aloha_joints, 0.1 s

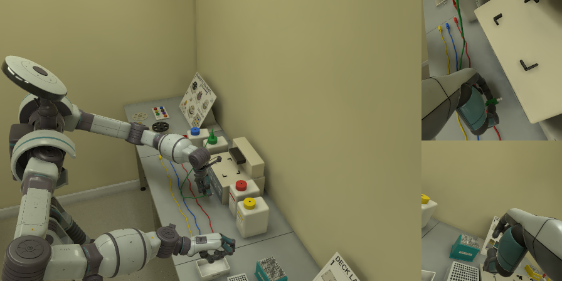R joints 78 99 -89 115 -3 -30 99, 599 -636 237, 52 -13 -84, 81 -22 54, 16, tips 24 32 133, 26 84 135, 9 54 93. L joints 68 11 -68 80 53 -100 157, 703 -114 52, 9 -54 -84, 10 -83 55, 3, tips 26 -41 133, 28 -72 135, 9 -56 78. Torso joints 549. Base. Camera 250 -1488 1394, 27 78 -56, 95 -33 0
[1.193, 0.199, -1.181, 1.400, 0.918, -1.750, 2.743, 0.02, 0.026, -0.041, 0.133, 0.028, -0.072, 0.135, 0.009, -0.056, 0.078, 1.359, 1.731, -1.556, 2.013, -0.054, -0.522, 1.725, 0.14, 0.024, 0.032, 0.133, 0.026, 0.084, 0.135, 0.009, 0.054, 0.093, 0.549, 0.000, 0.000, 0.000]

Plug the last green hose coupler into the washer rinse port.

[1.211, 0.174, -1.182, 1.325, 0.908, -1.720, 2.711, 0.00, 0.028, -0.059, 0.123, 0.030, -0.056, 0.126, 0.009, -0.056, 0.078, 1.359, 1.733, -1.556, 2.014, -0.055, -0.521, 1.726, 0.14, 0.024, 0.032, 0.134, 0.026, 0.084, 0.135, 0.009, 0.054, 0.093, 0.549, 0.000, 0.000, 0.000]
